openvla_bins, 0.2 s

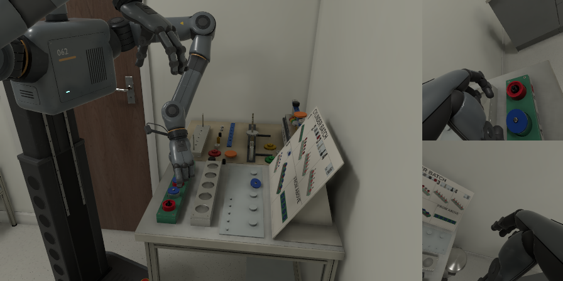R -117 -176 730, 0 90 43, 89 19 -41, 96, tips 17 -13 122, 29 106 123, 6 107 125, -18 107 121. L -100 131 1021, 2 89 45, -33 -42 84, 30, tips 18 -14 109, 27 -78 109, 6 -43 74, -13 -41 66. Base. Camera 645, 0 -90 -43

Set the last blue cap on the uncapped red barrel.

127 128 128 128 128 128 255 128 128 128 128 128 128 128 128 128 128 128 128 147 125 133 135 104 112 79 128 128 128 128 128 128 128 128 128 128 128 128 128 128 128
